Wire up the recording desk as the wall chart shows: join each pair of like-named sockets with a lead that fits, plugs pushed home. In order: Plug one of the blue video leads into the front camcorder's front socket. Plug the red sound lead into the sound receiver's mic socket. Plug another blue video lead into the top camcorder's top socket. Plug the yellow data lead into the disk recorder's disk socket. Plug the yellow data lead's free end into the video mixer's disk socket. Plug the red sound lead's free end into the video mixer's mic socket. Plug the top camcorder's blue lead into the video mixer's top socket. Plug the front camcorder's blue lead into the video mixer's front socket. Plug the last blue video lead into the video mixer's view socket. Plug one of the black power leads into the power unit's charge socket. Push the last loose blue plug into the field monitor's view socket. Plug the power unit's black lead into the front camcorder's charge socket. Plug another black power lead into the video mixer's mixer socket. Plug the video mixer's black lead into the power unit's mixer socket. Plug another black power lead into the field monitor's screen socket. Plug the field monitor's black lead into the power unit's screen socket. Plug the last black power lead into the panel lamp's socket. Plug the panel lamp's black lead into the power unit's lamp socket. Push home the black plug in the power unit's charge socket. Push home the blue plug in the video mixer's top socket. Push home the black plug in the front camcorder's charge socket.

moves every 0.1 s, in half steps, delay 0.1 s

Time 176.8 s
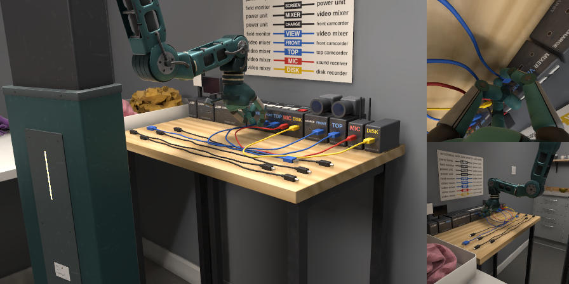C515 R528581596542582538561443555021t500529605i511507653m488507653e466528540

R511500491500502500500t500500502
R512500495
R509500502i499499499
R507500507t500500498i498499499
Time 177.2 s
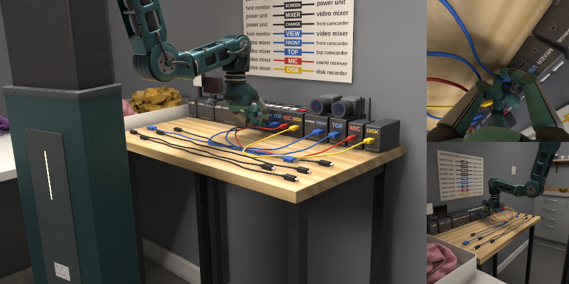C515 R530581595543582538561443555019t500529607i511506653m489506653e466528540

R510500509t500499497i498499499
R515498510
R515498513i501500500
R516498515i502501501
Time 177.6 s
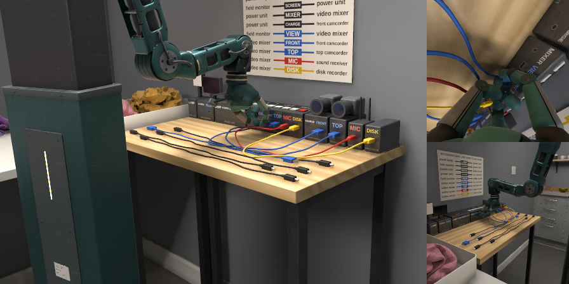C515 R531582596542583538562444555017t500529604i509505651m490506652e468527541

R516498515t500500501i503502502m499501501
R515496513i505503503m498501501
Rt500501502i506504504
hold
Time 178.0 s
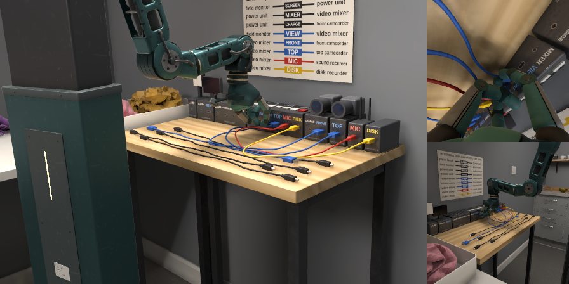C515 R531582596542583537562444555017t500529604i509505652m490506652e468527542

hold
R503500503
R494498495
R482486481501504499500t500499498i501500500m499500500
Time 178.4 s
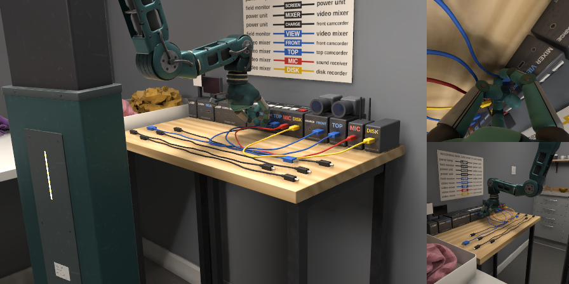C515 R531581596542582538561443555020t500530606i511506653m489506653e468527541

R475472465500508500500i498499498m501500500
R482468442501522499500
R495474421503538497500
R510484413501548496500t500501501
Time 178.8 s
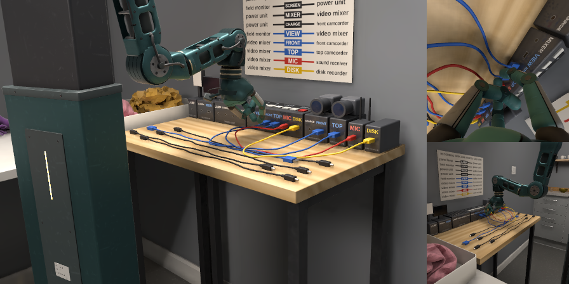C515 R528576587547581534567442547019t500529604i511506652m489506653e462529536

R522492415501552496500t500501502
R525498418500556497500t500501502
R522502421500558500500
R522500424500556500500t500499498
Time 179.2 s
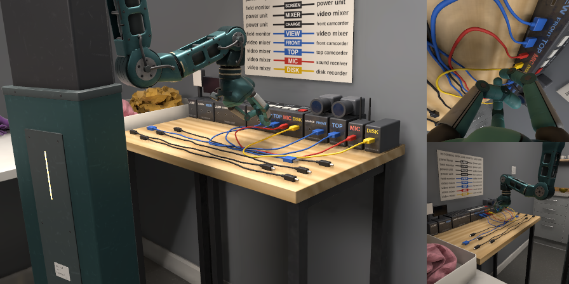C515 R532574570558580516577440522019t500529606i510506652m489506653e457530531

R521498425499556499500
R522498426499556501500
R525500426500556503500
R528500423500556503500
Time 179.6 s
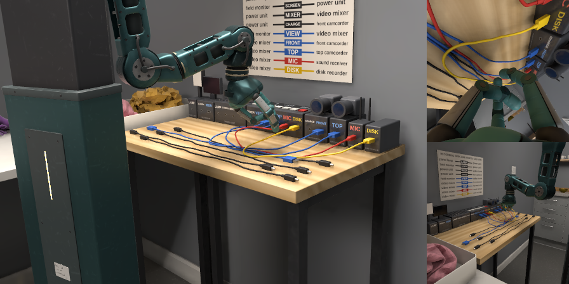C515 R536574553559580492580441489018t500529604i510506652m489506653e457530530

R528502420499556501500t500500501
R528504420499552501500
R526508422501548501500t500501502
R523518429501540501500t500501502
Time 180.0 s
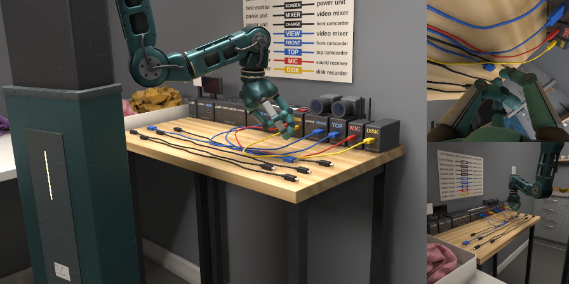C515 R542575536550581470570442458018t500529604i510506652m489506653e462529530

R518526441500530500500
R511530464500518500500t500500498
R502528489500510500500t500499497
R500518500t500499498
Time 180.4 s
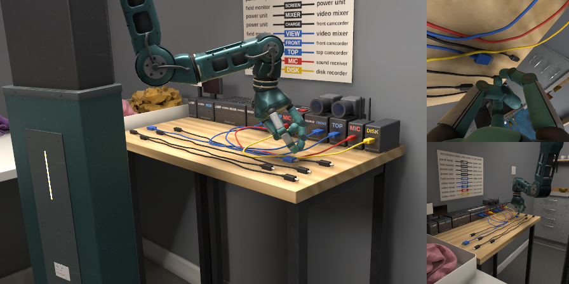C515 R546581523540582460558443442019t500529605i510506652m489506653e467528530

hold
hold
Rt500500501
Ri508505500m493504499
Rt500501502
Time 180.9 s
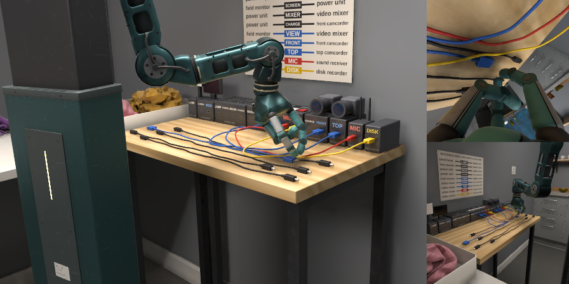C515 R546582523540582459558443441019t500529604i510506652m489506653e467528530

Rt500501502i509505500m492504499
Rm494503500
Rt500499498m496502501
hold
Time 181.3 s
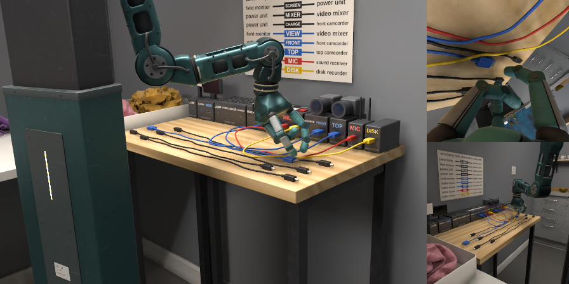C515 R546582523540582459558443442032t500530606i519511652m481511652e467528530

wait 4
Rt500501501
Rt500501502
Rt500501502
R499502501
R500512503t500500501
R499524504
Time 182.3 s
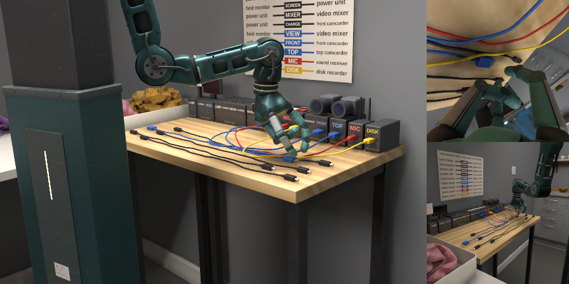C515 R545582523540582459558443441034t500530606i520512652m480512653e467528530

R500528503499498499500
R500524503
R509514511
R518506519
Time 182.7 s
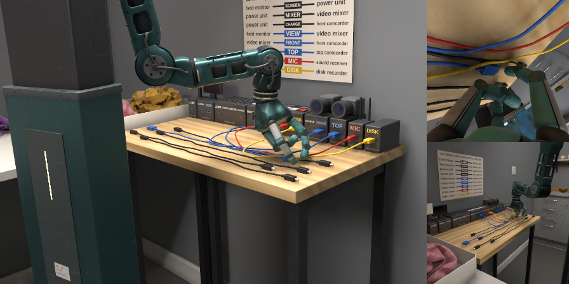C515 R546587524541582459558442442034t500529607i520512652m480512653e467528530

R516502515
R505500507
R488500505
R477498511
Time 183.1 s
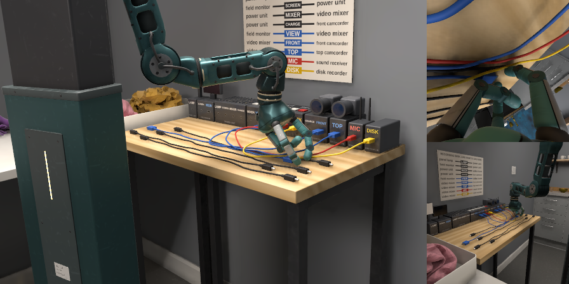C515 R548588526541582459558442442034t500530607i520512652m480512653e469528531

R470498519
R472498523
R474500523
R480500522
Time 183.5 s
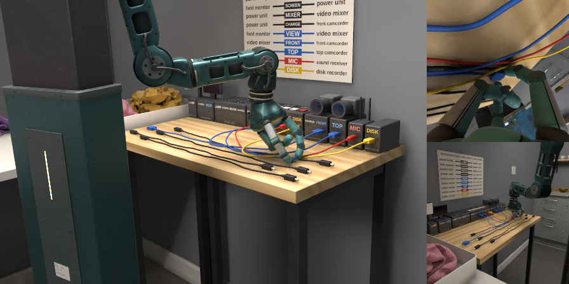C515 R543588530541582459558442442034t500529607i520512652m480512653e465529530

R488502513
hold
R500500500
hold
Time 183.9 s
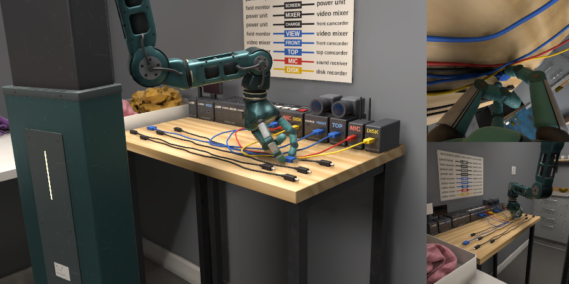C515 R540588533541582459558442442034t500529607i520512652m480512653e462529531

Ri495497501m505497500
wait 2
Ri496498499
Ri494497498m504498499
Ri492495496m506497498
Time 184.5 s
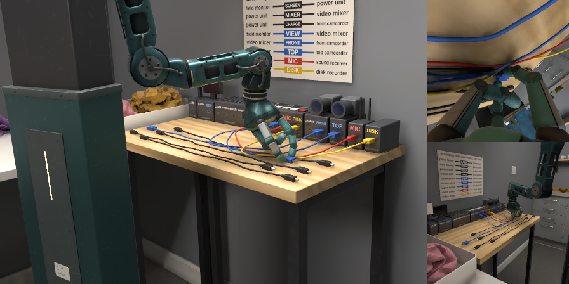C515 R540588533541582459558442442030t500530607i518510654m483510653e462529531

Ri490494495m507496497
Ri489494494m508495496
Ri489493494m509495495
Ri488493493m510494494
